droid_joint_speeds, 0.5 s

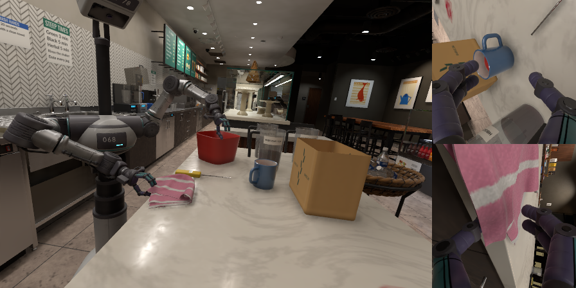R joints 102 18 58 106 3 45 -67, 431 46 879, 77 54 -34, 28 19 94, 29, tips 0 -20 95, 8 21 96, -8 21 97. L joints 170 23 -26 94 31 -34 -66, 399 362 1041, 73 -12 -67, -66 11 -74, 44, tips 0 28 96, 8 -27 97, -8 -28 97. Torso joints 228. Camera 1007 -164 1176, -76 61 -22, 61 79 8

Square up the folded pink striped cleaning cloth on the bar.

[0.09, 0.03, 0.00, 0.07, 0.07, 0.00, -0.01, 0.79, 0.000, 0.026, -0.003, 0.000, -0.019, -0.003, 0.000, -0.021, -0.003, 0.00, 0.00, 0.00, 0.00, 0.00, 0.00, 0.00, 0.46, 0.000, 0.000, 0.000, 0.000, 0.000, 0.000, 0.000, 0.000, 0.000, 0.000]
